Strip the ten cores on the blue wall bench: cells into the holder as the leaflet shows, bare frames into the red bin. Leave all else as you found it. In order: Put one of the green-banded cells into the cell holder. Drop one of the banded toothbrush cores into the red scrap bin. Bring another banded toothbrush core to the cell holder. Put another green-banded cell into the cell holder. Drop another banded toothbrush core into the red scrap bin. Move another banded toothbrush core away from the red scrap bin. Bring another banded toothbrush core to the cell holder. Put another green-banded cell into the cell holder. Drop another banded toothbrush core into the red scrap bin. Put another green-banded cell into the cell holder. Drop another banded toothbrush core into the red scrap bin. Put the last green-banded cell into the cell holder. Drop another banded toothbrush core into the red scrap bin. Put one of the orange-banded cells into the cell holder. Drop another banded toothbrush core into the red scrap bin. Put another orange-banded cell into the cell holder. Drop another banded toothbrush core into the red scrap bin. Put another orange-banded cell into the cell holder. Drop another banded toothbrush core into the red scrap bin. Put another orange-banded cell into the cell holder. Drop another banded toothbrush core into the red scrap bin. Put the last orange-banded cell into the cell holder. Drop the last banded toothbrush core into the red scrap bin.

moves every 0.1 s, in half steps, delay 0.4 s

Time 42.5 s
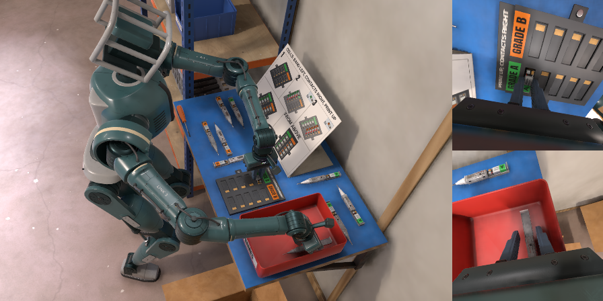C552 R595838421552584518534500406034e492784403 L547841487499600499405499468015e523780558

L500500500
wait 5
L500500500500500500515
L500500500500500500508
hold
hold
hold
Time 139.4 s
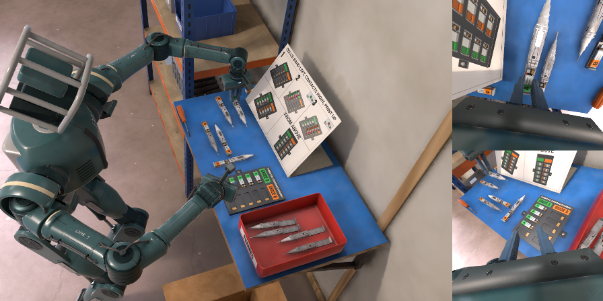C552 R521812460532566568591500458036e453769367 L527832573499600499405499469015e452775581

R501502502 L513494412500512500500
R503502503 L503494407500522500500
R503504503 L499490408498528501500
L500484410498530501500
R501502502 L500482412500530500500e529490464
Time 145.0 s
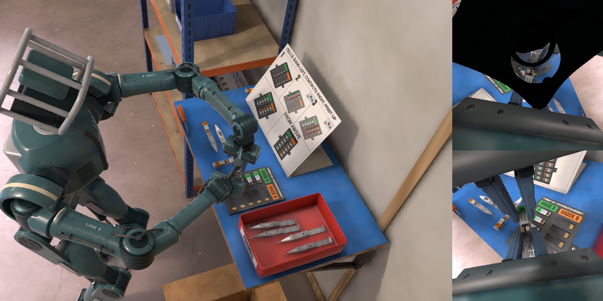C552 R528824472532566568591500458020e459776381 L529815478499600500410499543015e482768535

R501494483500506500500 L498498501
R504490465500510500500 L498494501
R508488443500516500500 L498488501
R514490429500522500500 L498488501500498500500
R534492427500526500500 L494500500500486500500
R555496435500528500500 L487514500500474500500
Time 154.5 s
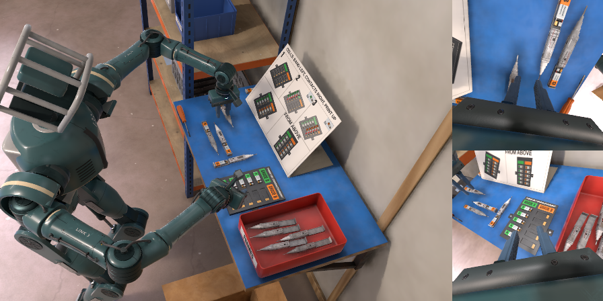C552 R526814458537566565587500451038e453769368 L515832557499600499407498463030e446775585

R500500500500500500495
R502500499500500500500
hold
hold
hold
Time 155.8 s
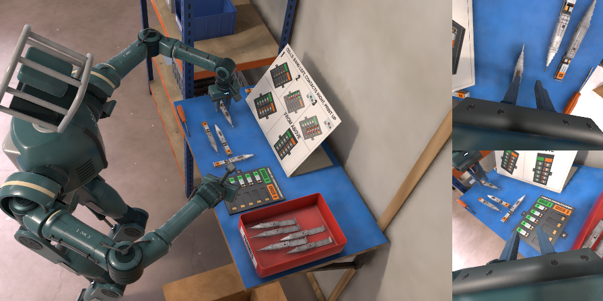C552 R521814461532565569591500458035e453770368 L514832561499600499407499463030e444776586

Le500530494
Le500530494
Le500532494
Le501534491
Le502536487
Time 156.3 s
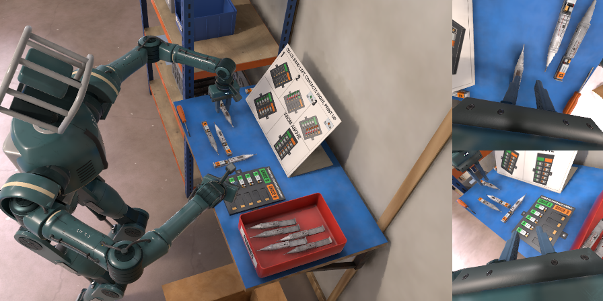C552 R521814461532565569591500458035e453769368 L514832561499600499407498463030e444783586

Le502538485
Le503542482
Le504536484
hold
hold
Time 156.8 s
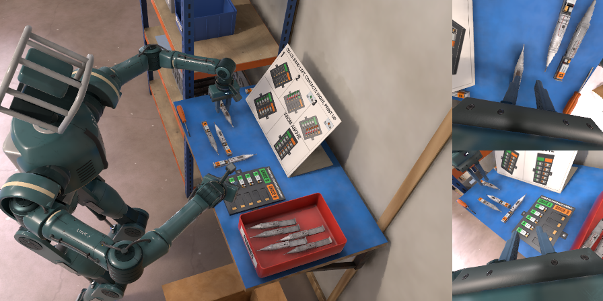C552 R521813461532565569591500458035e453769368 L514832561499600499407498463030e445794582

hold
L499500511
L498502521e490486514
L497504537e483476520
L496504547
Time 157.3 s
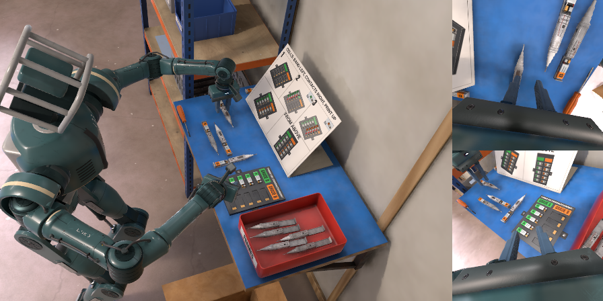C552 R521814461532565569591500458035e453769368 L514832561499600499407498463030e445798580

L495504554499500498500
L492504557
L492502555
L492506550
L495524533
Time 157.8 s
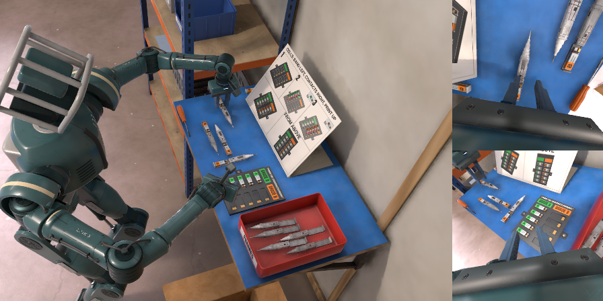C552 R521814461532565569591500458035e453769368 L513833569499600499407498463030e442794584

L500540513
L499538504
L499526502
L498514501
hold
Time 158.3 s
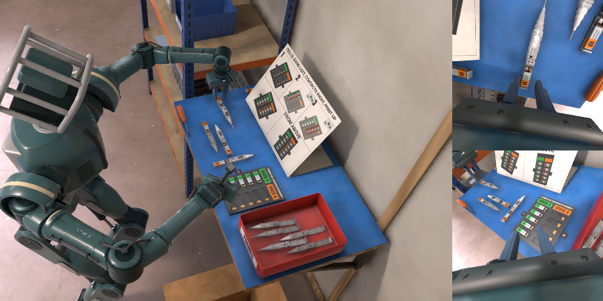C552 R521814461532565569591500458035e453769368 L512838581499600499407499463030e437792587

hold
hold
hold
hold
hold
hold
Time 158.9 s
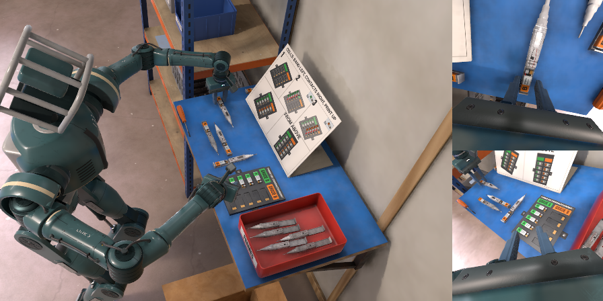C552 R521814461532565569591500458035e453769368 L512842581499600499407499463030e437793587

hold
L502500501500502500500
L503500503
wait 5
L500500500500500500470
hold
hold
hold
hold
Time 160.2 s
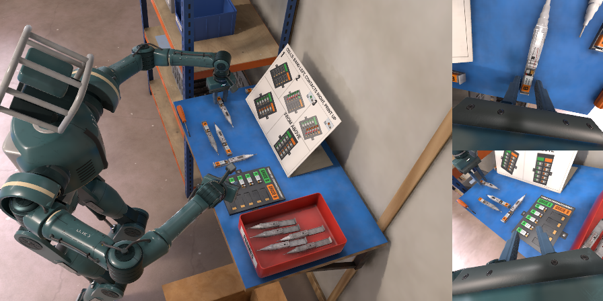C552 R521814461532565569591500458035e453769368 L512842582499600499407499464026e437793587

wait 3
L500484500
L503470495
L509466474500502500500
L515472447500504500500
L520474429500506500500
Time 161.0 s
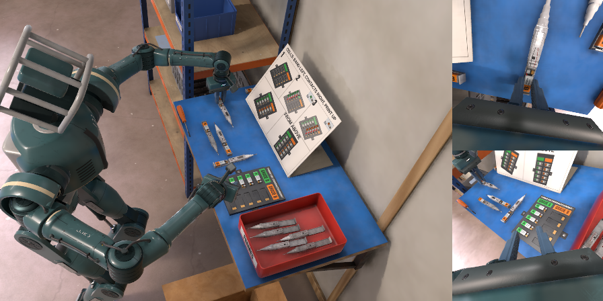C552 R521814461532565569591500458035e453769368 L512841582499600499407499464015e437793587

L526472421500506500500
L527474418500506500500
L525478417500506500500e544504468
L521484418500512500500e540492473
R500500500 L519486417500518500500e539486476
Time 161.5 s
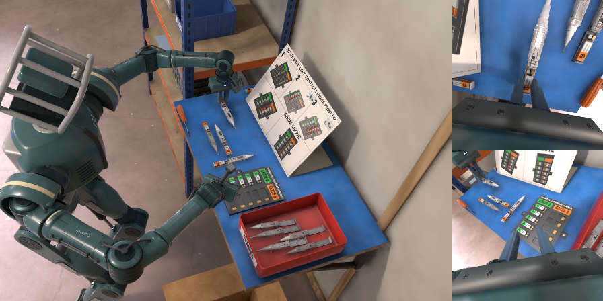C552 R521814461532565569591500458035e453769368 L516833570499600499406499467015e445795582

R502500499 L515490414498524501500e537492472
L514488414498526499500e537490470
R502500499 L513488412499528498500e538490466
R502502501 L514490410500526500500e541484462
L516492409500526500500e543488456
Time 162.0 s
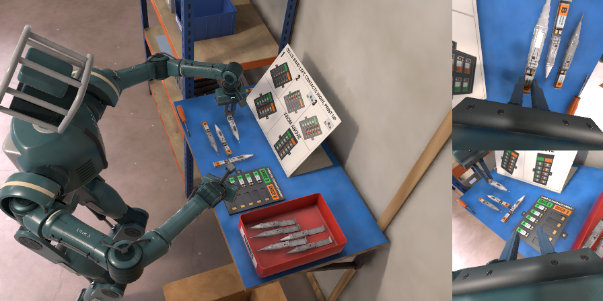C552 R522814461532565569591500458035e453769368 L522828548499600500403499478015e456794574

R502500501 L516490409498526501500e542486454
L514490408498528501500e541484450
R502500501 L514490410500528500500e537488445
L513492412499526498500e534492441
R500504500 L511492413499526498500
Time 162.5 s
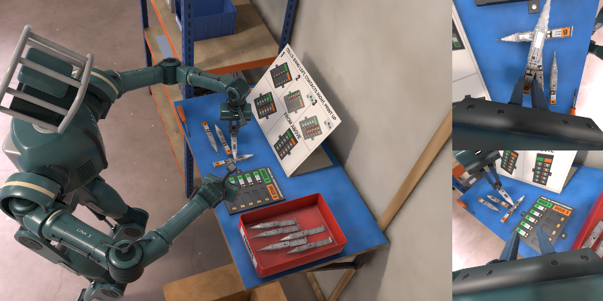C552 R522814462532565569591500458035e454769369 L526826524499600500400499502015e467791563

R500504500 L510490409500526500500
R502502501 L509488407500526500500
R506506506 L509488414500524500500
R507514517500500500503 L506488425499520498500
R513530529 L496492445498512499500
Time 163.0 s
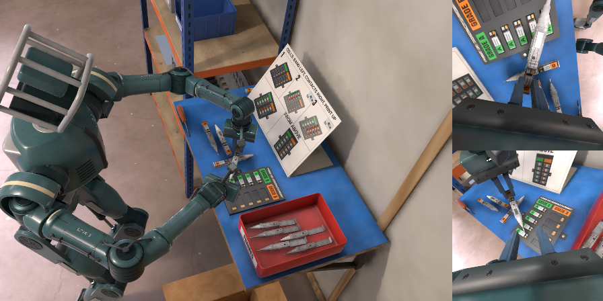C552 R523814462532565569591500458035e454769369 L530823500499600500404499527015e476788547

R521544540500500500494 L488494460e507490481
R519542540 L485496473500500500500e505490490
R514528531 L490496480e503494491
R507514517 L495496489
L496498495
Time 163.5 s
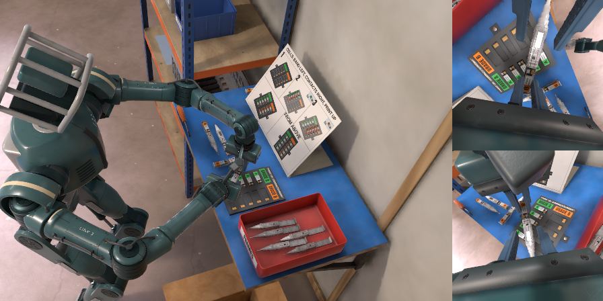C552 R525819466532565569591500458038e457773376 L530820480499600500410500543015e481786534

hold
hold
hold
hold
hold
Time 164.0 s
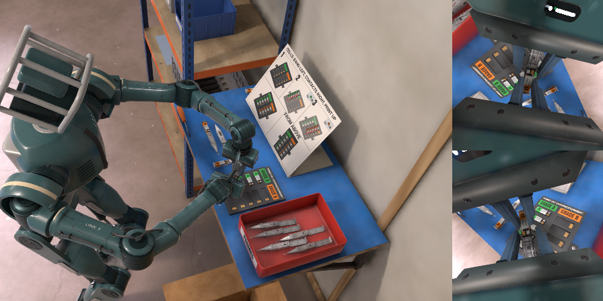C552 R528824472532565569591500458032e459776380 L528820477500600500410500543015e481785532

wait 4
R498500501500500500468
hold
hold
hold
R500500500
hold
hold
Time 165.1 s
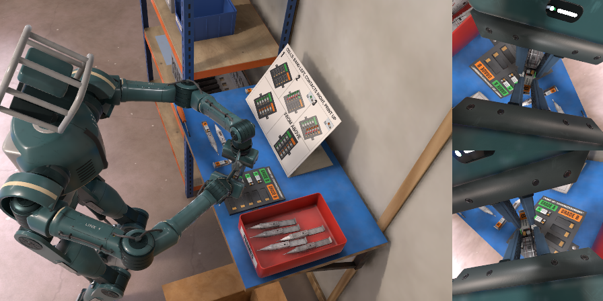C552 R527824472532565569591500458020e459776380 L528820477500600500410500543015e481785532

L500498500
L498496501e501492504
L498492501e502484506
L500490500e501482504
L500486500e502484501
L500486500
L500484500
L500480500
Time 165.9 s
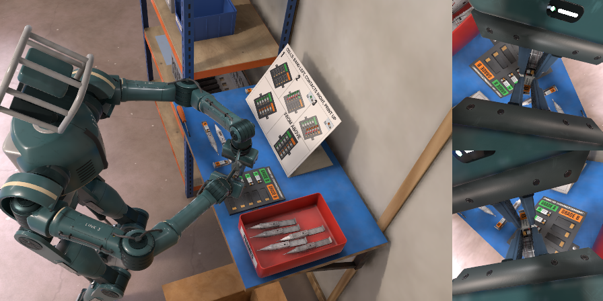C552 R527824472532565569591500458020e458776380 L528819477500600500410500543015e481783533

L500484500
L500492500
L500494500
L500496500
L498498501
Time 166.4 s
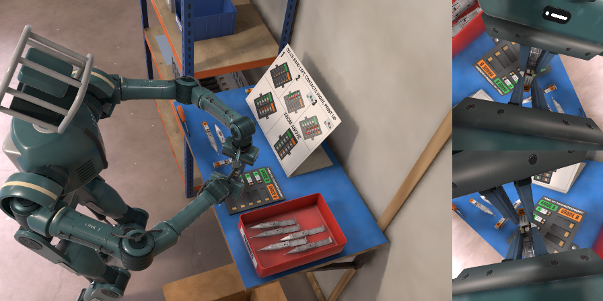C552 R527824472532565569591500458020e459776380 L528816477500600500410500543015e482781533

hold
L500500500
hold
hold
R504498486500504500500 L499496498
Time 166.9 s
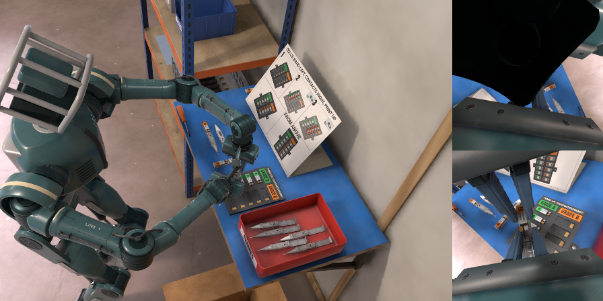C552 R527824472532565569591500458020e459776380 L528814477500600500410500543015e482780533

R507496469500510500500 L499494498e502486499
R511492448500516500500 L501490498e501482502
R517490438500518500500 L502488499500498500500e501484502
R531492436500522500500 L498496494500490500500e501492498
R543492443500524500500 L496506489500482500500e502500493
R552496451500526500500 L495516483500474500500e501508489
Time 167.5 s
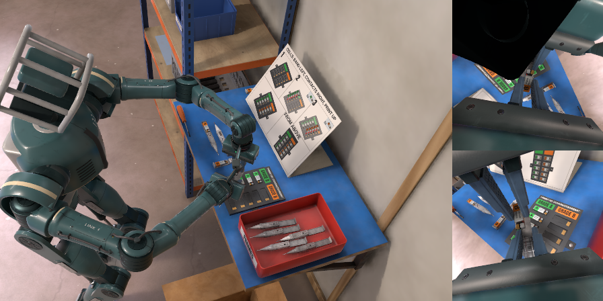C552 R528824469534565567589500455020e458775378 L528814477499600500410499543015e482779533

R557498455500528500500 L495520478500470500500e500510487
R559498455500528500500 L495520476500470500500
R559500453498528501500 L494522479500470500500
R559498455498528499500 L492520475498468501500
R561494458499528498500 L494518475498468501500
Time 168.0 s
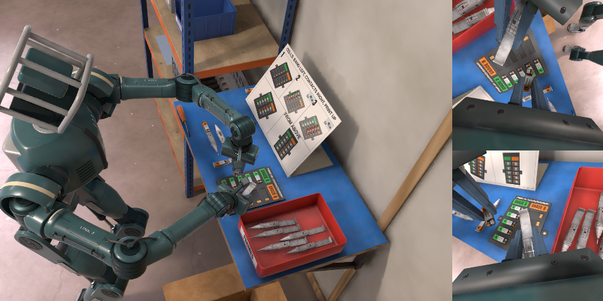C552 R537822453547565559578500437020e455770372 L528814475499600500405499532015e482778532

R560494457500528500500 L495520476500468500500
R560494457500528500500 L495522476500470500500
R560494457500528500500 L493522477500470500500
R561494458500528500500 L493520477500470500500
R560496457500528500500 L495522476500470500500
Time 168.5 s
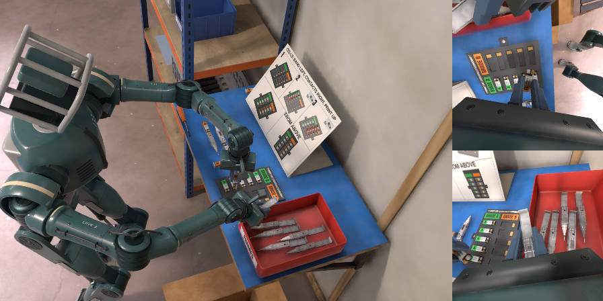C552 R554821440562565543557500418020e458768379 L526820468499600499400499500015e483781526

R554504458499526498500 L495528478500472500500
R537532470499520498500 L496540487500482500500
R517556486500514500500 L499548496
R508558498498510501500 L502544499
R504542501498508499500 L502532501
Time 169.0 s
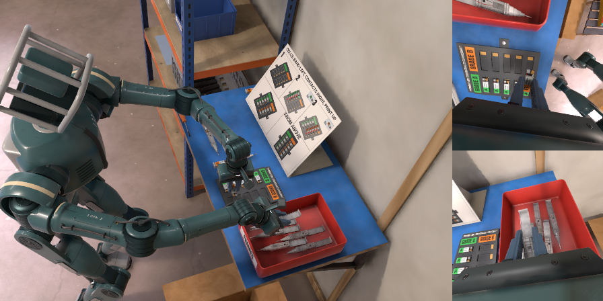C552 R570820428571566526535500406020e462772391 L524826461499600499404499472015e482785521

R500522500 L500516500
L500504500
R500500500 L500500500
hold
hold
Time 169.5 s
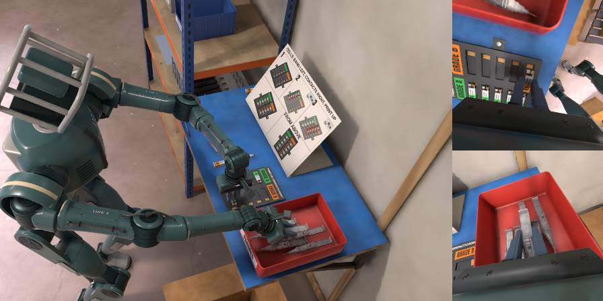C552 R574832426574565518524499403020e462779398 L524836460499600499406499467015e481790521

hold
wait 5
R500500500502500499515
R500500500502500499510 L501502498
R500500500501500502500 L503504495
L503508497
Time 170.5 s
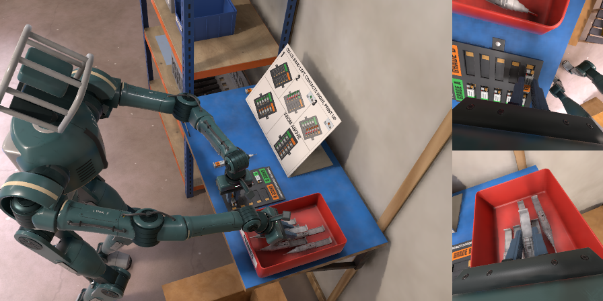C552 R574832426574565518524499403020e462779398 L524837460499600499406499467015e481790521

L500512500
L500510500
L500508500
L500506500
L499506498
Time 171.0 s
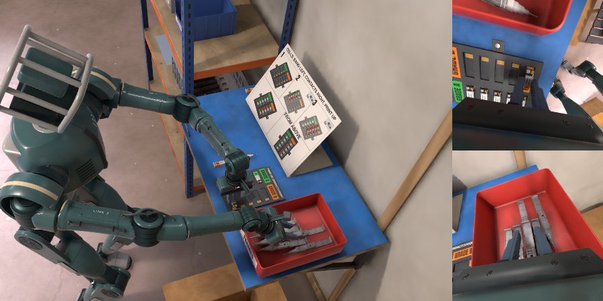C552 R574832426573566518524500403030e462780398 L524838460499600499405499467015e481790520

L499506498
L500508500
L501506502
L501504502
L501504502
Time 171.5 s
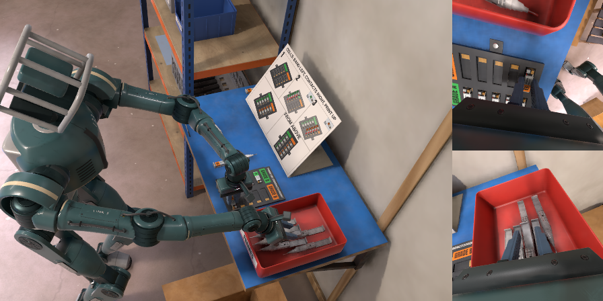C552 R574832426573566518524500403030e462780399 L524840459499600499406499467015e481791520

L501506502
L501508502
L500500500
hold
hold
hold
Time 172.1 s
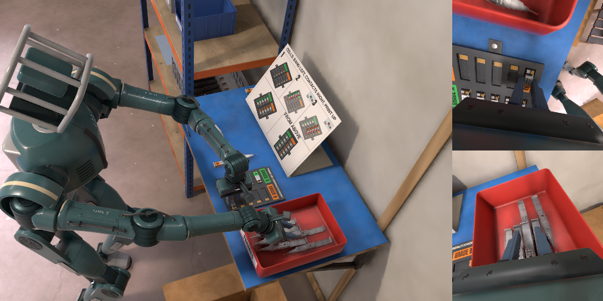C552 R574832426573565518524500403030e462780399 L524841460500600499405499467015e481792520

hold
hold
L501500502500500500514
L501500502500500500505
hold
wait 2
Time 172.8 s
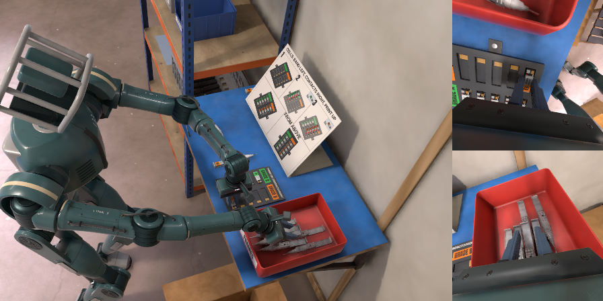C552 R574832426573566518524500403030e462780398 L524841460499600499406499467016e481792520

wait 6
R496484499 L500492500
R491466497 L499482498
R485446492 L499468498
R479438494500498500504 L497460505500500500504
R471452509500490500500 L488468535
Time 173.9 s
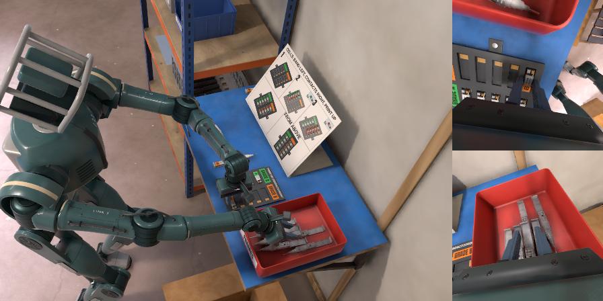C552 R574832426573566518524500403030e462780398 L524841460499600499406499467020e481792520

R462474526500482500500 L478484563
R457488538500476500500 L475498583
R455494539500474500500 L478502586
R452496536501474502500 L477500589
R448496537501474502500 L475498589501498502500
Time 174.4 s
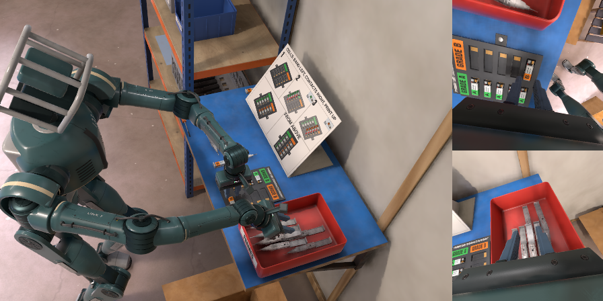C552 R567819427572565523531500405034e460766385 L522833466500600499406499467024e481790528

R448496537500474500503 L474500587e468494581
R449496539500474500500 L474502587500500500504
R448494537500474500500 L473500590500500500500
R447492537500474500497 L473498590
R448492535500474500500 L474498587
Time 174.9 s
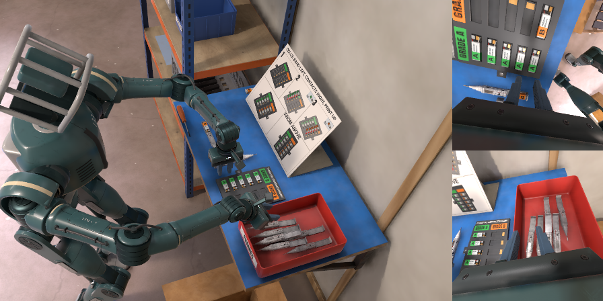C552 R554817437565565539552500415036e457764377 L515832490500600499406499466024e474791551

R450496536500474500500 L475500583501498502500
R451498538501474502500 L475500583
R451496538501474502500 L475498583
R450494536500474500500 L474498585
R452492536500474500500 L473500588500500500504
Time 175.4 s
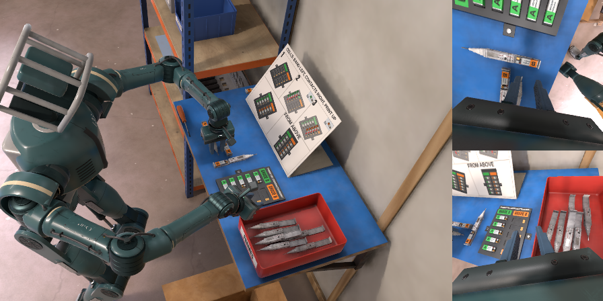C552 R541815447554565553571499429034e454765371 L508832513500600499406499466028e461789571

R452492534500474500505 L473502588
R451494530500476500500 L474506585501498502497
R461496522500480500500 L480520565
R477498515501486502497 L489538541
R490500509 L497544518
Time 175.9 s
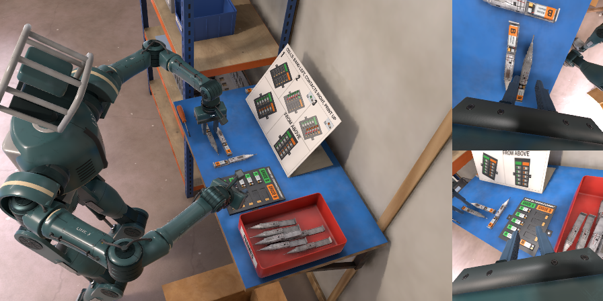C552 R529814456541566563584499446034e453767369 L502832534500600499406499466032e448784583

L501540504
L501524498
hold
hold
hold
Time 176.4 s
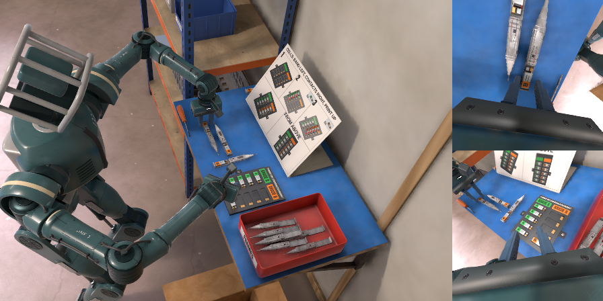C552 R522813461532566568591500458036e453769368 L498840547499600499406498465030e437780589

hold
hold
hold
hold
hold
L500500500500500500470
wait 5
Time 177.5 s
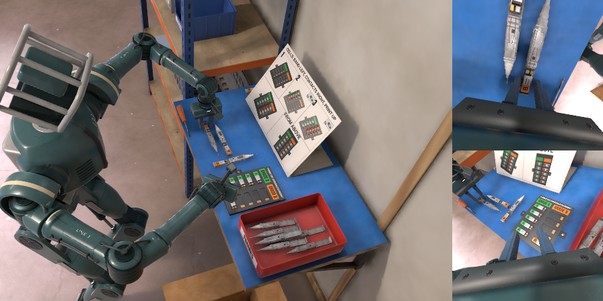C552 R522813461532566568591500458036e453769368 L498842546499600499406499465018e438781589

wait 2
L500484500
L502466499
L506452492500502500500
L511450480500506500500
L522464456500510500500
L534482433500514500500e558518465
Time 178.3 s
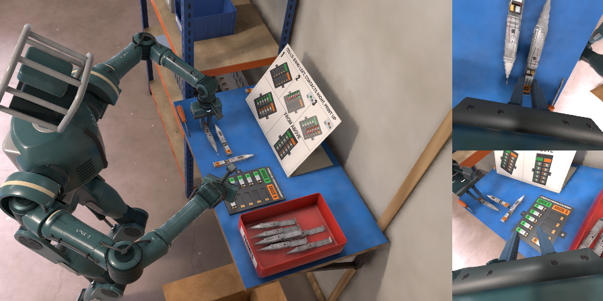C552 R522813461532566568591500458036e453769368 L498840546499600499406499465015e438781589

L539488423500516500500
L537486424500516500500
R500500500 L535488424499518498500
L534490427499520498500
R502502501 L535490429500524500500
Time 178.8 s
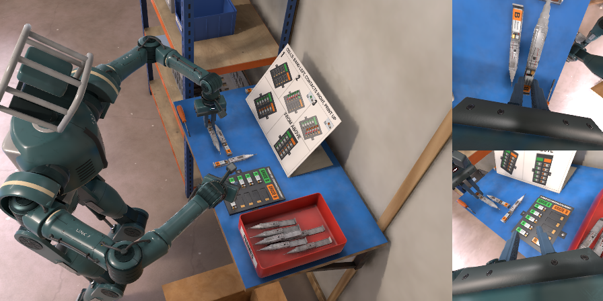C552 R522813461532566568591500457036e453769368 L504831535499600499404498473015e450784582

R503504503 L535492431500530500500
L538490432499534498500
R501502502 L540486431499534498500
R502502501 L541484429500532500500
R503502503 L541486429500532500500
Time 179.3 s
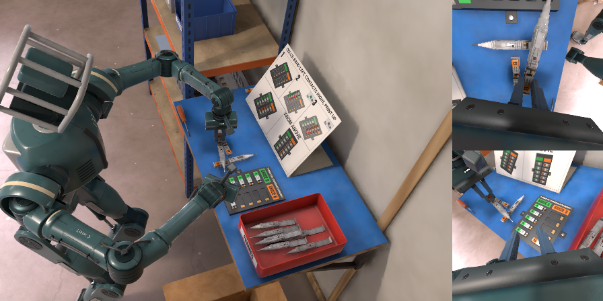C552 R522813461532566568591500458036e453770369 L514827516498600500400498492015e465787567

R503502503 L542486431499534498500
R501502504502500499503 L538488432499534498500
R503510510e502500508 L532486434499530498500
R508520519500500500494 L525488438499524498500
R517532535 L508490450500514500500
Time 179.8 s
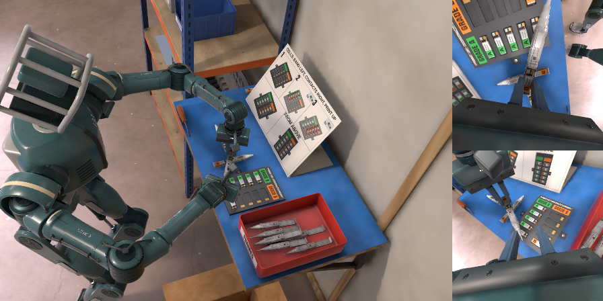C552 R523814461532566568591500458036e454770369 L524824499498600500402498520015e474786552

R522544544 L490494461
R519540540 L485496473e503494489
R514526531 L487496479
R507514517 L494496487
hold
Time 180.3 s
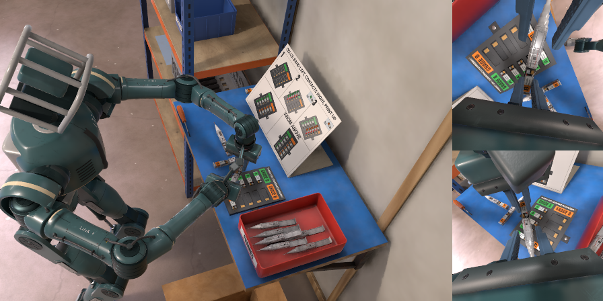C552 R525819467532565569591500458033e457773376 L531821481498600501410498543015e481783535

hold
hold
hold
hold
hold
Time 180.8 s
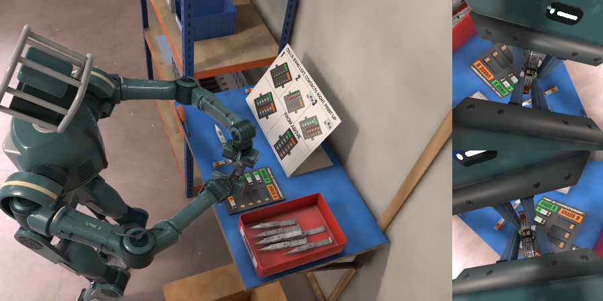C552 R528825473532565569591500458033e459776381 L529820477499600501410498543015e481782533

hold
hold
hold
R498500501500500500467
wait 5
L500498500
L498496501
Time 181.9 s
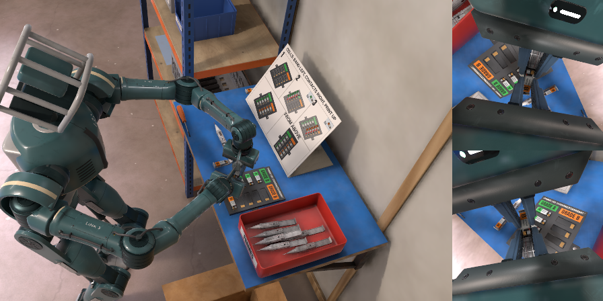C552 R527825473532565569591500458020e459776381 L529820477499600501410498543015e481782533

L499492498
L499490496
L499488496
L499484496
L499482496
L499482496
L499486498
